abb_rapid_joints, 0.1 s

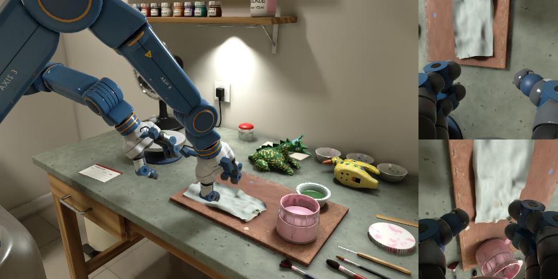R joints 1 29 -22 108 1 16 -23, 523 -335 102, 40 -1 -92, 92 0 40, 39, tips 0 -32 116, 15 30 117, -15 30 118. L joints 11 74 66 105 -107 61 97, 488 -162 126, 41 -39 -82, -91 -8 -42, 55, tips 0 39 116, 15 -38 118, -15 -38 118. Torso joints 133. Camera -23 -741 491, 72 59 -37, 63 -78 -1
T_ROB_R: MoveAbsJ [1.4,28.8,-22.0,107.8,0.6,15.8,-23.1], vmax, fine, tool0;
T_ROB_R: g_MoveTo 39.5;
T_ROB_R: Set_thumb [0.0,-32.0,115.8];
T_ROB_R: Set_index [15.3,30.0,117.0];
T_ROB_R: Set_middle [-15.2,30.2,117.5];
T_ROB_L: MoveAbsJ [10.6,73.6,66.5,105.0,-107.0,60.8,96.7], vmax, fine, tool0;
T_ROB_L: g_MoveTo 54.5;
T_ROB_L: Set_thumb [0.0,39.4,116.0];
T_ROB_L: Set_index [15.2,-37.7,117.6];
T_ROB_L: Set_middle [-15.3,-37.8,117.8];
Set_torso [132.6];

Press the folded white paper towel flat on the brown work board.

T_ROB_R: MoveAbsJ [9.6,21.4,-14.7,118.0,1.5,5.6,-28.6], vmax, fine, tool0;
T_ROB_R: g_MoveTo 40.0;
T_ROB_R: Set_thumb [0.0,-32.3,115.8];
T_ROB_R: Set_index [15.3,30.5,117.0];
T_ROB_R: Set_middle [-15.2,30.1,117.6];
T_ROB_L: MoveAbsJ [10.5,73.6,66.4,105.0,-107.0,60.9,96.8], vmax, fine, tool0;
T_ROB_L: g_MoveTo 54.9;
T_ROB_L: Set_thumb [0.0,39.0,116.1];
T_ROB_L: Set_index [15.2,-37.8,117.8];
T_ROB_L: Set_middle [-15.3,-37.4,118.1];
